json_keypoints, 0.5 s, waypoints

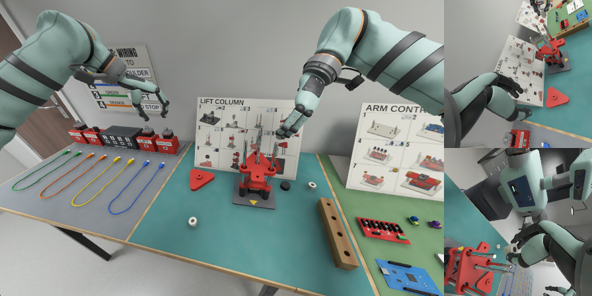R 504 -41 289, 10 42 -90, -97 25 1, 17, tips 13 23 104, 20 53 106, 5 53 105. L 530 304 293, 0 0 -100, -68 73 0, 32, tips 13 -17 105, 20 -62 105, 5 -62 105. Base. Camera 191 23 464, 77 20 -60, 22 -97 -4
{"right": {"points": [492.2, -90.8, 397.8, 522.0, -45.7, 289.1, 485.7, -36.4, 289.4], "thumb": [12.9, 23.4, 104.1], "index": [20.1, 53.4, 105.6], "middle": [4.9, 53.5, 105.2]}, "left": {"points": [530.2, 303.5, 412.8, 512.2, 322.8, 292.8, 547.8, 284.4, 292.7], "thumb": [12.6, -16.9, 104.6], "index": [20.1, -62.0, 105.3], "middle": [5.1, -61.8, 105.2]}, "base": [0.0, 0.0, 0.000]}

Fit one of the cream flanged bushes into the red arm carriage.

{"right": {"points": [508.2, -87.1, 383.5, 531.5, -40.7, 274.7, 509.3, -35.3, 274.6], "thumb": [13.7, 32.0, 102.1], "index": [19.3, 49.6, 104.4], "middle": [5.6, 49.2, 103.4]}, "left": {"points": [530.2, 302.8, 413.0, 512.2, 322.0, 293.0, 547.7, 283.7, 292.9], "thumb": [12.7, -16.8, 104.6], "index": [20.3, -62.3, 105.1], "middle": [5.1, -61.2, 105.4]}, "base": [-0.1, 0.0, 0.000]}
